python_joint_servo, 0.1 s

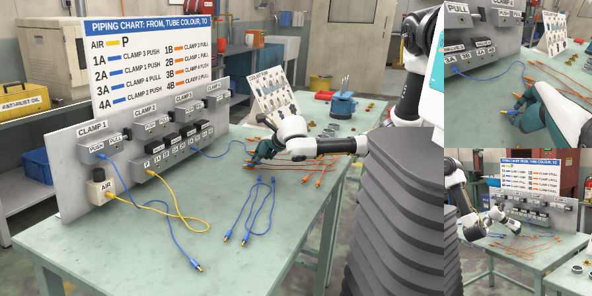R joints -14 22 105 -22 -72 117, 377 -445 26, 50 -2 -86, -5 -100 0, 5, tips 17 32 125, 16 59 126, 7 45 66, -10 42 58, -22 40 53. Torso joints 389. Base. Camera 486 638 528, 0 -92 -38, -100 0 1
arm.servo_j([-0.244, 0.391, 1.837, -0.385, -1.253, 2.036])
arm.gripper.move(0.005)
arm.move_thumb(0.017, 0.032, 0.125)
arm.move_index(0.016, 0.059, 0.126)
arm.move_middle(0.007, 0.045, 0.066)
arm.move_ring(-0.010, 0.042, 0.058)
arm.move_little(-0.022, 0.040, 0.053)
torso.move(0.389)
base.move(0.000, 0.000, 0.000)

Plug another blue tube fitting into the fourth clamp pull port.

arm.servo_j([-0.241, 0.387, 1.828, -0.389, -1.246, 2.036])
arm.move_thumb(0.017, 0.032, 0.124)
arm.move_index(0.015, 0.059, 0.125)
